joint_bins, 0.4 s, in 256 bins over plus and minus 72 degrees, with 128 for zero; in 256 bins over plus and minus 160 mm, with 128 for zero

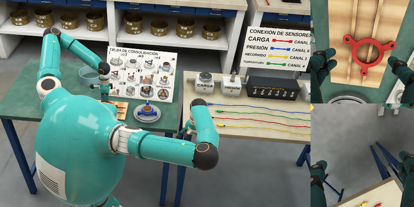R joints 65 111 -54 130 107 -81 -52, 297 -383 162, 0 0 -100, 0 100 0, 126, tips 0 -75 146, 12 74 147, -12 74 147. L joints 110 71 -114 126 -85 58 108, 353 212 58, -1 -1 -100, 80 60 -2, 95, tips 0 56 146, 12 -55 147, -12 -55 147. Torso joints 484. Base. Camera -615 -771 1260, 62 42 -66, 58 -81 4

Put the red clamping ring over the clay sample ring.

128 128 128 128 128 128 128 255 128 128 128 128 128 128 128 128 128 126 126 127 127 125 126 133 198 128 130 128 128 127 128 128 127 128 128 128 128 128
